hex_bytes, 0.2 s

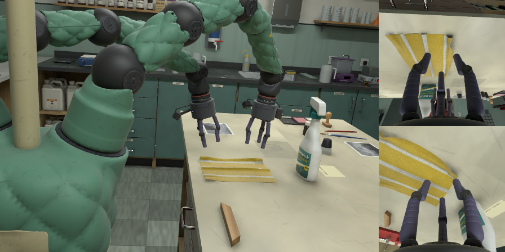R 269 409 1222, -9 100 0, 44 4 90, 53. L 97 410 1205, 25 97 3, -54 12 84, 53. Camera 498, 2 29 96, 100 -7 0

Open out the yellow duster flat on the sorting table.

8027FF7F580F7FE8006EC8037FD7F980F7FD7FD6EC
